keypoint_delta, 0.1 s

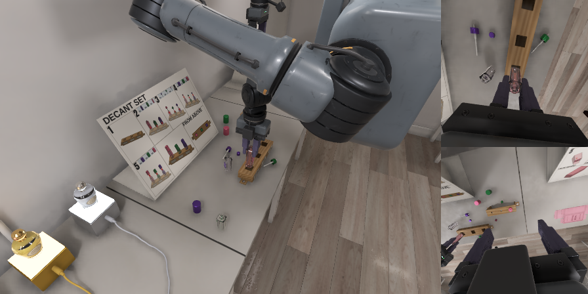R 146 303 1033, 0 100 0, 46 0 89, 94. L 102 530 620, 0 100 0, 88 0 -47, 23. Camera 1440, 0 64 77, 100 0 0

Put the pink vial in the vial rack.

R500500500 L500504500496500502505500498
